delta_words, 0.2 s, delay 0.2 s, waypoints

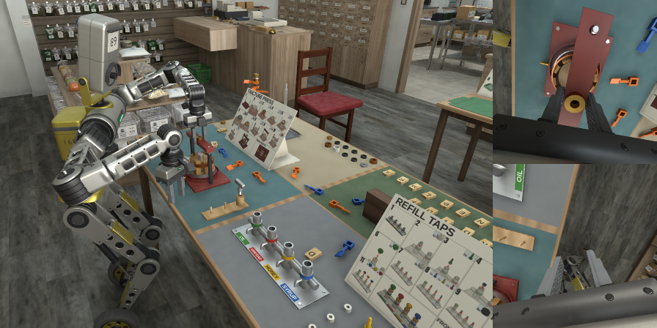R -223 635 948, 0 100 -1, -49 0 -87, 38. L -199 637 1379, 1 100 0, 86 -1 51, 34. Base. Camera 817, 0 48 88, 100 0 0

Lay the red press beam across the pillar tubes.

R away 1 L left 1 down 13 away 1 tipaway 0 close 34 B500500500
